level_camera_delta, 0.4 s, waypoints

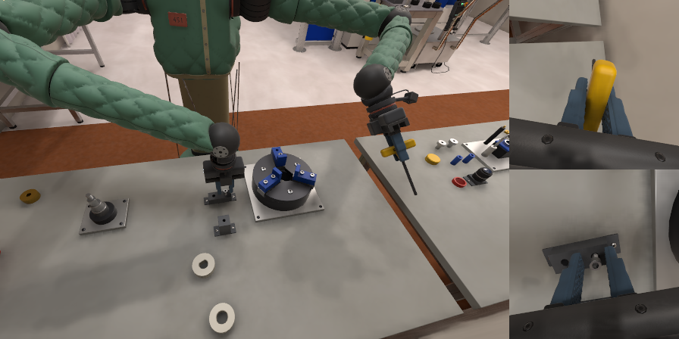R -57 601 425, 0 100 0, 97 0 23, 26. L 411 417 421, 42 60 -68, -20 -67 -71, 17. Camera 648, 5 76 65, 100 -6 0

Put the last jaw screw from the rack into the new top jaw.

R500495500500500500474 L500500500500500500483
